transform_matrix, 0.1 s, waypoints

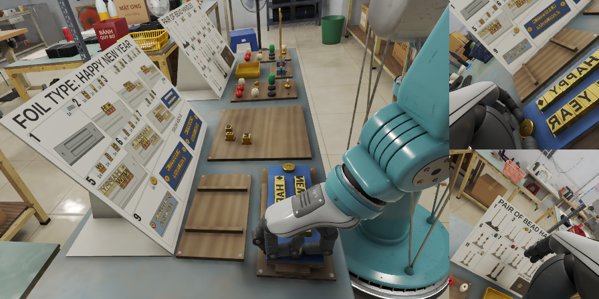R 464 -89 320, 0 0 -100, 100 0 0, 96, tips 15 -12 123, 21 106 124, 4 106 125. L 215 573 14, 0 0 -100, -95 -32 0, 16, tips 17 -25 107, 18 -69 108, 7 -44 73. Base. Camera 170 821 379, 38 -73 -56, -92 -38 -13
right matrix: -0.001 1.000 0.000 0.464 1.000 0.001 0.000 -0.089 0.000 0.000 -1.000 0.320; gripper: 0.096; thumb: 0.015 -0.012 0.123; index: 0.021 0.106 0.124; middle: 0.004 0.106 0.125
left matrix: 0.318 -0.948 0.002 0.215 -0.948 -0.318 0.000 0.573 0.001 -0.002 -1.000 0.014; gripper: 0.016; thumb: 0.017 -0.025 0.107; index: 0.018 -0.069 0.108; middle: 0.007 -0.044 0.073
base: 0.000 0.000 0.000

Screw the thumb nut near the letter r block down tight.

left matrix: 0.534 -0.845 -0.004 0.215 -0.845 -0.535 0.004 0.571 -0.006 0.001 -1.000 0.014; index: 0.017 -0.068 0.108; middle: 0.007 -0.043 0.073
